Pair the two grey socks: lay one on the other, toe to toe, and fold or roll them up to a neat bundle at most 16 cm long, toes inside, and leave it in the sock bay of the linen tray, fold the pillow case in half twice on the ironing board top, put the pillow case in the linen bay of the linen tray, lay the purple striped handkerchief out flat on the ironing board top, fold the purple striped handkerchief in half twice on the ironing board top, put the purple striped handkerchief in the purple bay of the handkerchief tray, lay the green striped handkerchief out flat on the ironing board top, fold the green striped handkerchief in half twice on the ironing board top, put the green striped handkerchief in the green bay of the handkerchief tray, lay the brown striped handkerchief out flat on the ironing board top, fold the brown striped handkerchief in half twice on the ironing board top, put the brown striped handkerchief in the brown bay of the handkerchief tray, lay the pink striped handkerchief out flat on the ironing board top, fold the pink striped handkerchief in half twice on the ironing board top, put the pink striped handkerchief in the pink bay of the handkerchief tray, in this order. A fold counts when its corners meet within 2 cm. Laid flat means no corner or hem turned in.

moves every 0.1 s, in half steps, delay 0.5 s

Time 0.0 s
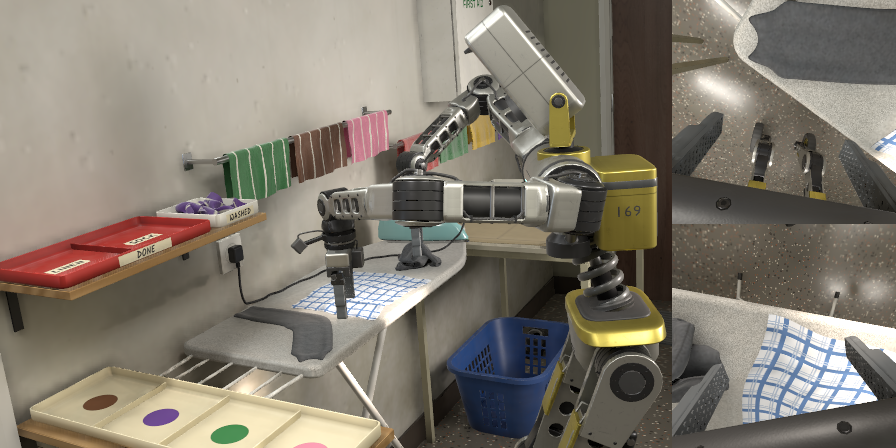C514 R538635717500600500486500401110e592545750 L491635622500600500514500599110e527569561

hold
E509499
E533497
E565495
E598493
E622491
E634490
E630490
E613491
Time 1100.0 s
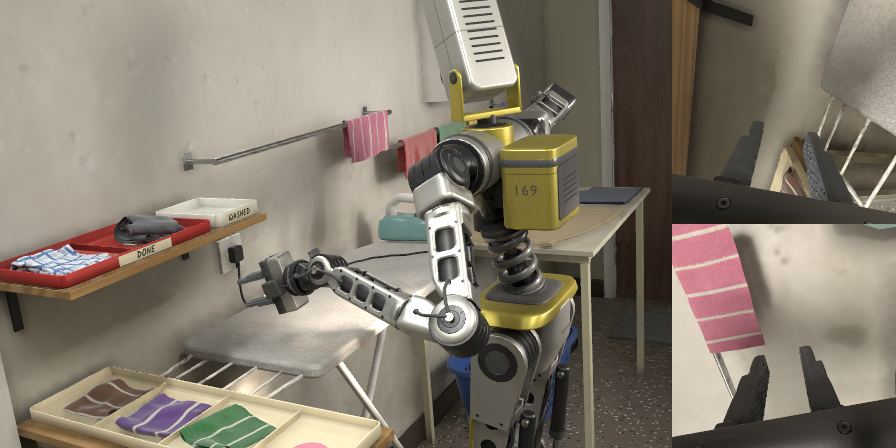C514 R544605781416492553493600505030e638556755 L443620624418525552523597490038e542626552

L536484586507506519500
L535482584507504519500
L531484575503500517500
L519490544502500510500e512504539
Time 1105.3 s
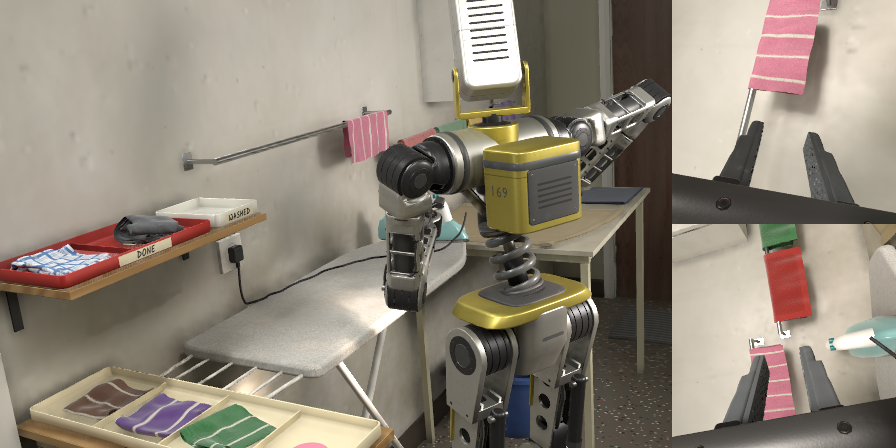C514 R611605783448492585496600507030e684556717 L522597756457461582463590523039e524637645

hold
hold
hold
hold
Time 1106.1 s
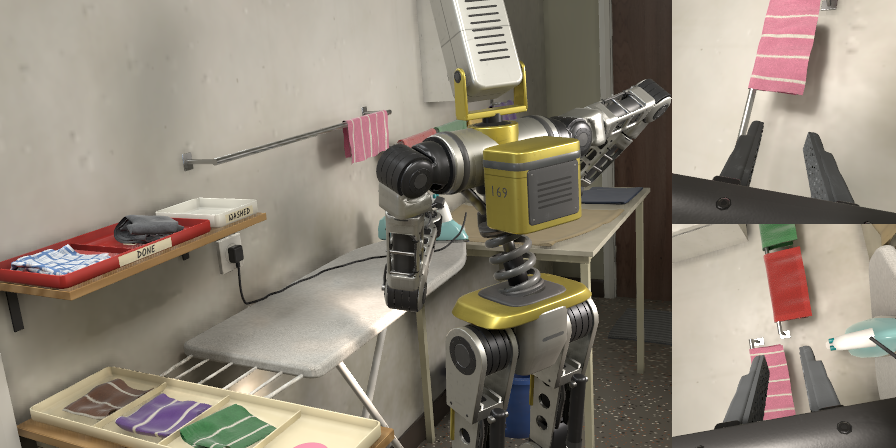C514 R611605783448492585496600507030e684556717 L522597756457461582463590523039e524637645

R461472512502500505500 L496494509501500503500
R453468515501500507500 L497496514
R449466518503500508500 L497496518
R449466518504500506504 L497496518502500501500
R449466520504498506500 L495496517501500503500
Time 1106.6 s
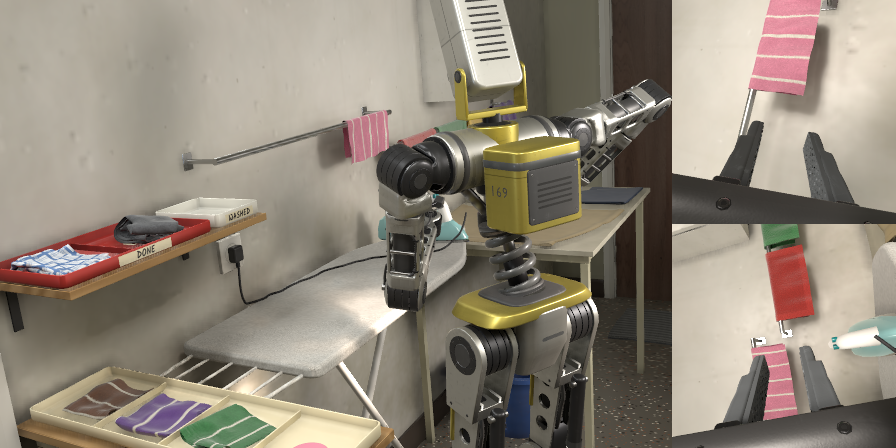C514 R608602784448490585494599508033e684557717 L522596757457461582463590523039e524637646

R448466522503498508500 L493496517501500503500
R446470526503500508500 L492494519
R446476527503500508503 L492496520501500503500
R445482529505500509500 L494494521
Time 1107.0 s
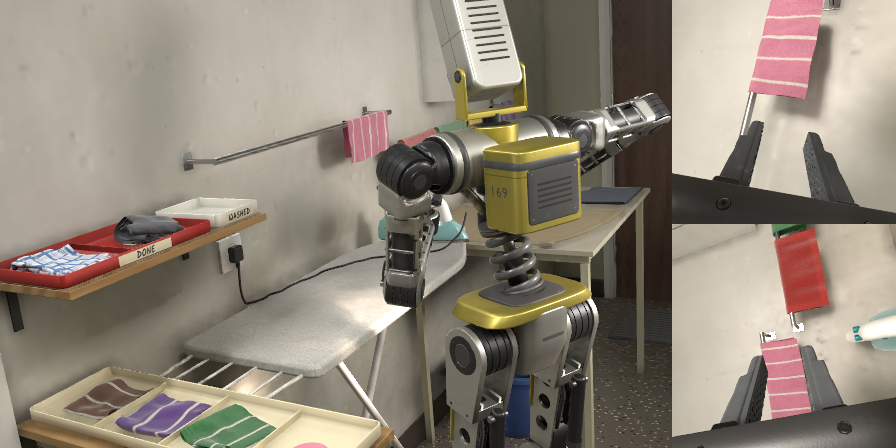C514 R597595787449486585489599510037e684568719 L521595761458460581462589524039e523635649

R446484532505500509500 L494492519501500503500
R446486532505498509500 L495492517
R447486530505498509500 L492494519501500503500
R448488531504500510500 L494494521503498503500
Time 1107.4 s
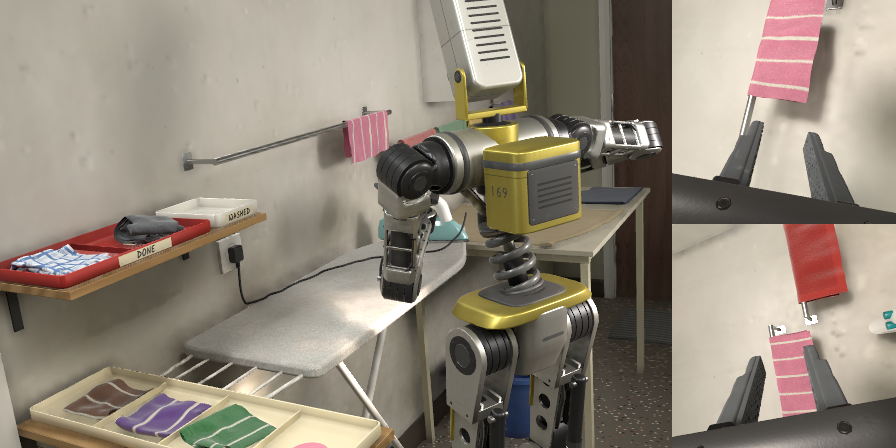C514 R585589793450480584483598513040e679585722 L520594765458458581460588525039e521633653

R448492533504500510500 L494494521
R451492534506500511500e437532522 L494492521501500503500
R451490534506500511500 L492492520
R451490534505498509500 L491494522501500503500
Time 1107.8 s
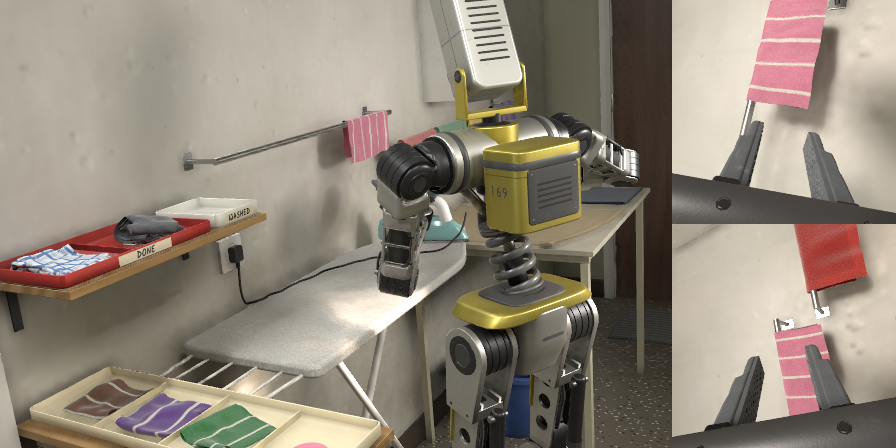C514 R573585800451473583477596517040e667600727 L518592769459457580459587526039e520631657

R451492534505498509500 L491496522503500503500
R449494535504500510500 L490496524
R446498536503500508500 L488494525502500501500
R449502540502500505500 L485494526
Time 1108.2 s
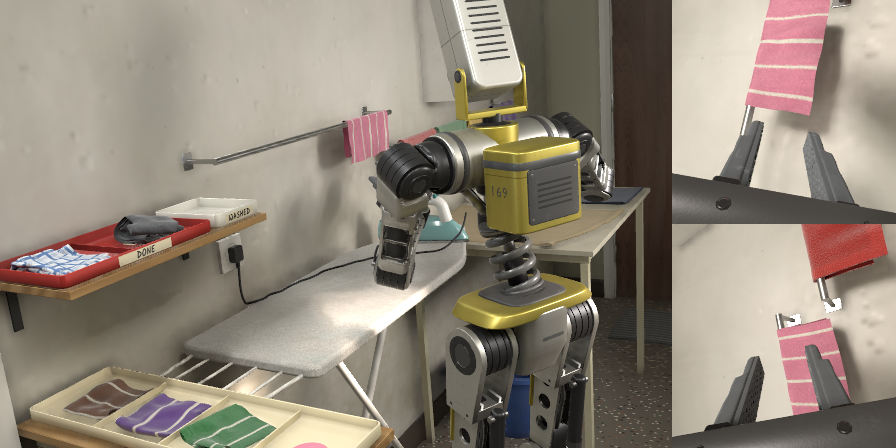C514 R562583808454466582468593521040e652608732 L517591774459455579457586527039e519628662

R454504544 L484496528
R459506546 L483496530
R462508549 L484494533
R465510553 L484494534
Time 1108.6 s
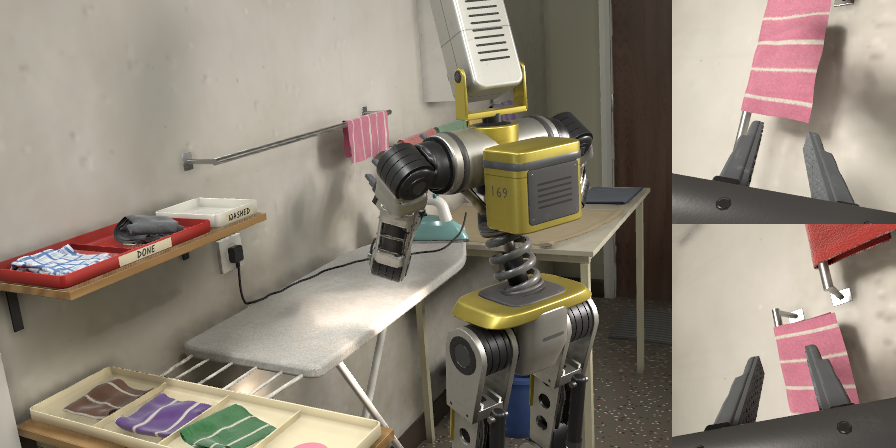C514 R550581816455460580462589524040e636612735 L514589779460453578455585529039e517624667

R468512552 L482494534
R477510540 L483496525
R486506524 L489496517
R495502511 L496498509
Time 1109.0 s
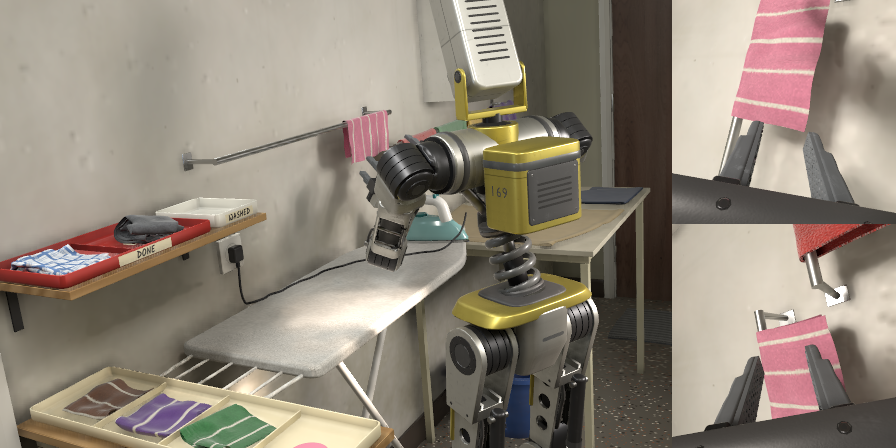C514 R540582826456459580461589525040e622609738 L510588786460452578455585529039e516618673

R498502504
hold
hold
R498500504 L497500503
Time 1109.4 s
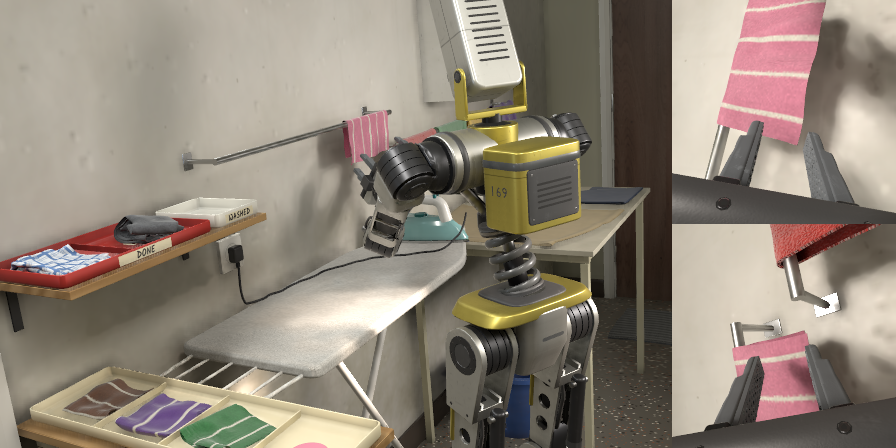C514 R535584835456459580461589525040e612603741 L507587792460452578455585529039e516613678

R494502508 L494500508
R487502512 L491498511
R483504515 L488498513
R482502517 L488498513499500502500
R487500516499500497500 L490496513
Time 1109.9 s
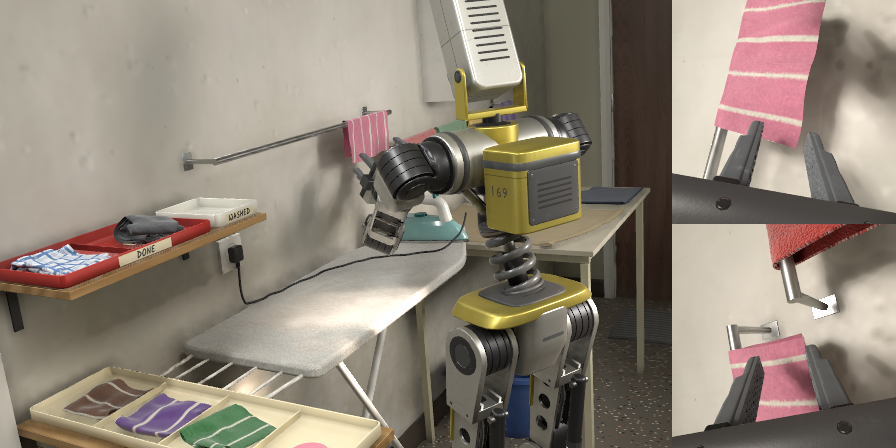C514 R535585835456459580461589524040e611602742 L507587792460453578455585528039e516612678

R492492510 L495490511
R498488506 L501482507
R501488503 L501484503
R501490503 L499488502
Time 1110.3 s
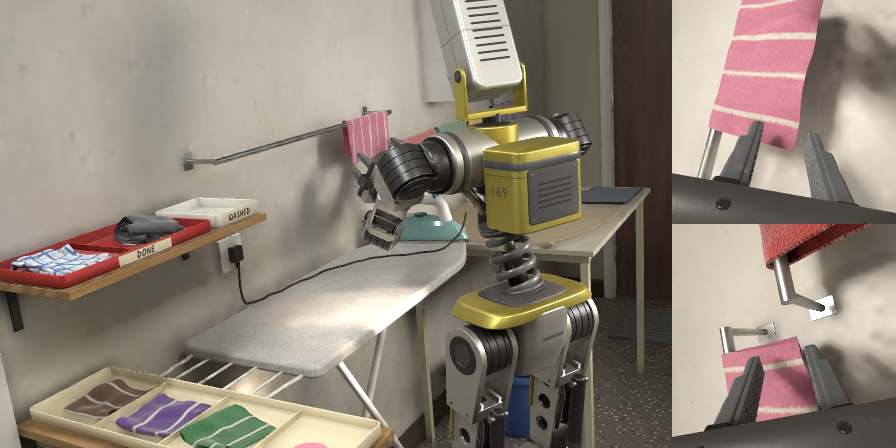C514 R532585838456459580461589524040e604598742 L505587795460452578455585529039e515608681

hold
R500498500 L500498500
hold
hold
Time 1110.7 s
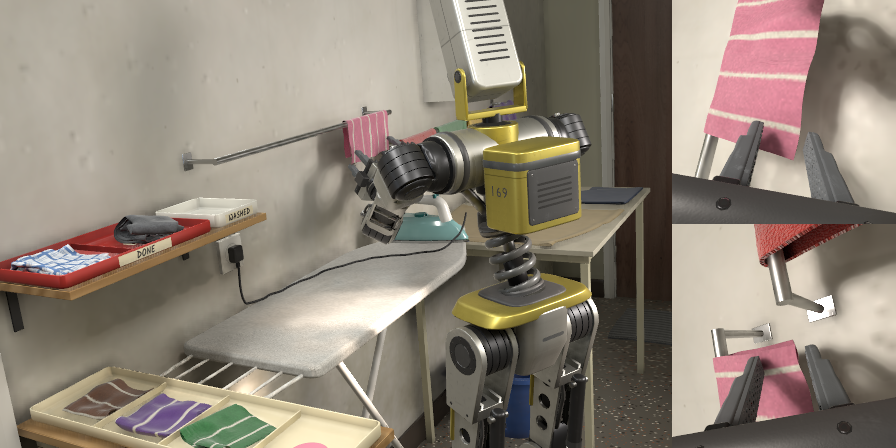C514 R530583840455460580462589524040e602596743 L504584797460452579455584528039e516606682

hold
hold
R498502499
hold
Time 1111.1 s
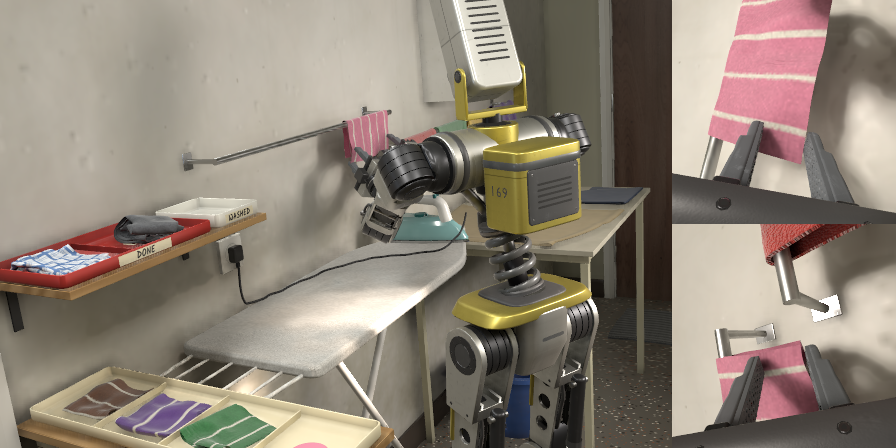C514 R530582840455460580462589524040e602596743 L504583797460453579455585528039e515606682

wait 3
R498502499499500502492 L500502500498500499493
R497504501499500502490 L497506501498500499490
R497506501500500500495 L496506500501500498494
R499506502502500501490 L496506500500500500490
R499506502 L497506501
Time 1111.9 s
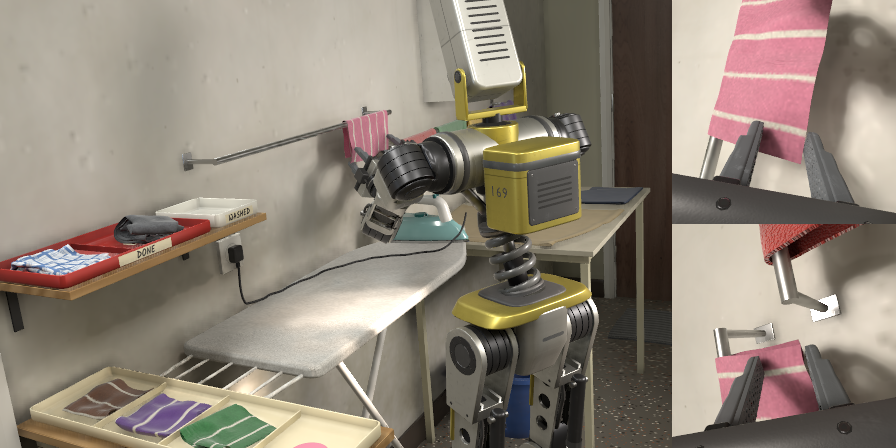C514 R530583840455460580462589524040e602596743 L504583797460453579455585528039e515606682

R499506502500500500494 L496508500500500500493
R497506501 L497506501
R497506501 L497504503
R497502501
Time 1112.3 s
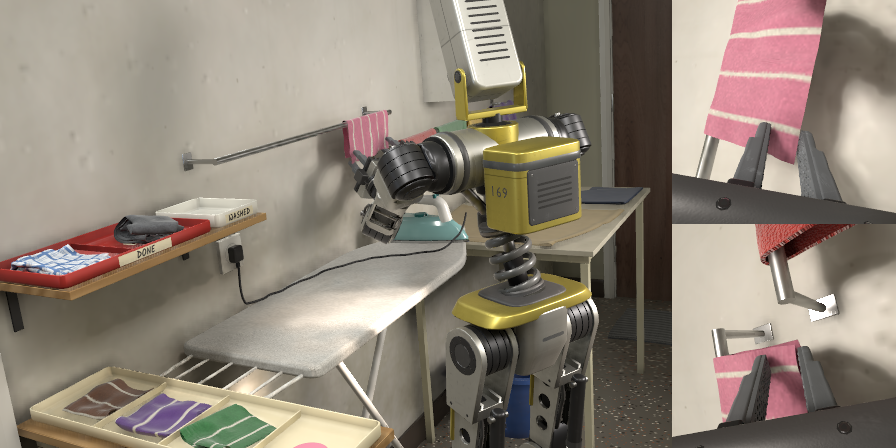C514 R530584840456459580461589524020e600595742 L503584797460453579455585528019e515606682

hold
hold
L500500500500500500505
hold
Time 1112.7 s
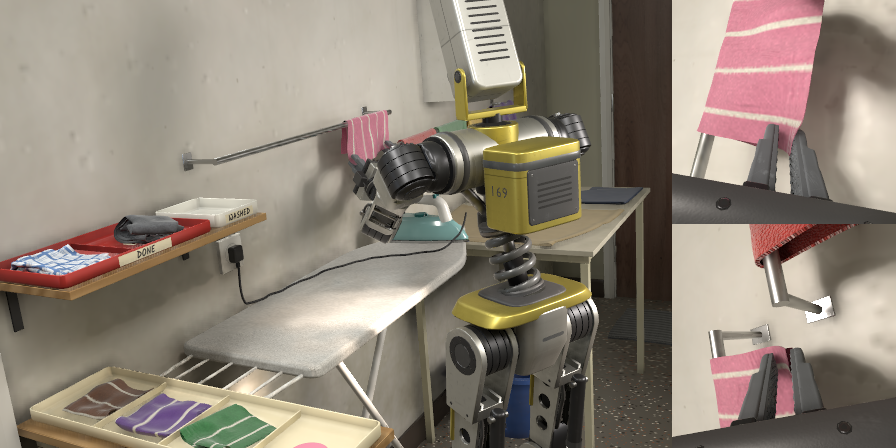C514 R529585841456459580461589524014e599594742 L503586797460453579455585528012e515605682

L500500500500500500497
hold
hold
hold
